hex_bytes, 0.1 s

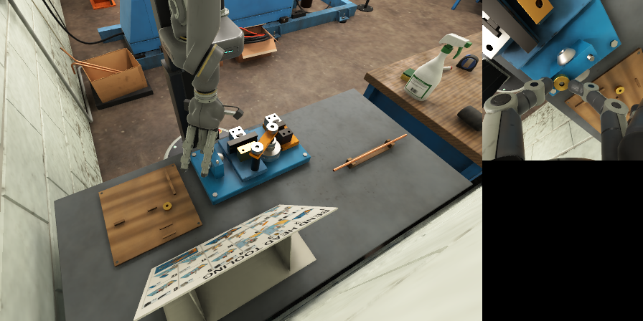R -89 601 502, -3 99 -10, -26 -10 -96, 22, tips 0 -27 175, 30 122 159, 0 18 175, -30 123 159. Base. Camera 729, 2 81 59, 100 -2 0

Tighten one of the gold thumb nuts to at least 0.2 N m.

800800800800800800C8480080080080080080080081580D800800800800800800
